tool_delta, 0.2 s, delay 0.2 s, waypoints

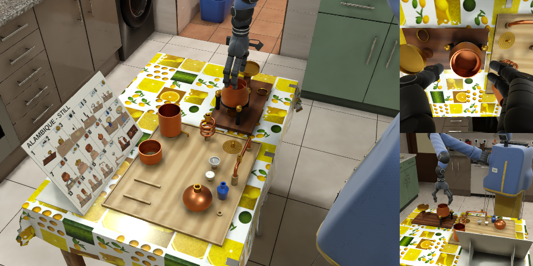R 144 838 1255, 0 100 0, -42 0 -91, 100, tips 0 -62 177, 15 60 178, -15 61 178. Base. Camera 1046, 0 67 74, 100 0 0

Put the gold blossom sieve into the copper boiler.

R500500500500500500501t500500500i500500500m500500500 B501500500
